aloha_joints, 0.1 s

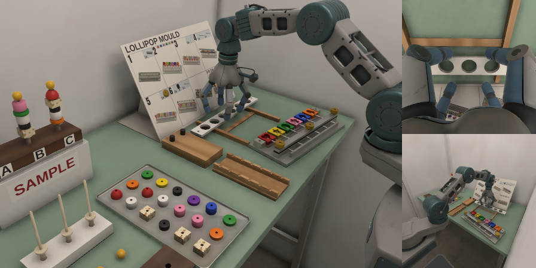R joints 22 -15 50 63 0 68 -53, 712 -124 900, 0 0 -100, 69 72 0, 85, tips 0 -52 157, 52 0 157, 0 52 157, -52 0 158. Torso joints 585. Base. Camera 143 758 1434, 51 -68 -52, -79 -62 4
[0.383, -0.257, 0.872, 1.092, -0.006, 1.180, -0.926, 0.53, 0.000, -0.052, 0.157, 0.052, 0.000, 0.157, 0.000, 0.052, 0.157, -0.052, 0.000, 0.158, 0.585, 0.000, 0.000, 0.000]

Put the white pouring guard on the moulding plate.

[0.386, -0.261, 0.877, 1.109, -0.005, 1.157, -0.924, 0.53, 0.000, -0.052, 0.157, 0.052, 0.000, 0.157, 0.000, 0.052, 0.157, -0.052, 0.000, 0.158, 0.585, 0.000, 0.000, 0.000]
